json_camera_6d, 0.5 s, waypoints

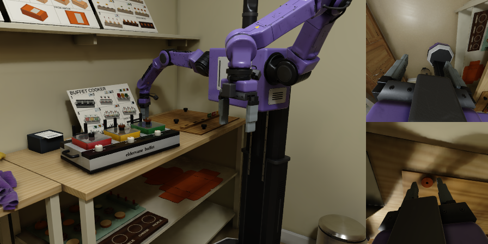R -252 -37 1993, 0 97 23, 26 -22 94, 50. L 150 4 842, -1 97 24, -57 -20 80, 94. Base. Camera 472, 1 -97 -24
{"right": {"position": [-0.252, -0.037, 1.993], "rotation": [-0.967, -0.063, 0.248, 0.256, -0.225, 0.940], "gripper": 0.050}, "left": {"position": [0.150, 0.004, 0.842], "rotation": [-0.820, 0.129, -0.558, -0.572, -0.199, 0.795], "gripper": 0.094}, "base": [0.000, 0.000, 0.000]}

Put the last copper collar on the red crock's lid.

{"right": {"position": [-0.252, -0.025, 1.996], "rotation": [-0.967, -0.063, 0.247, 0.255, -0.224, 0.941], "gripper": 0.050}, "left": {"position": [0.150, 0.004, 0.843], "rotation": [-0.820, 0.129, -0.558, -0.573, -0.199, 0.795], "gripper": 0.094}, "base": [0.000, 0.000, 0.000]}
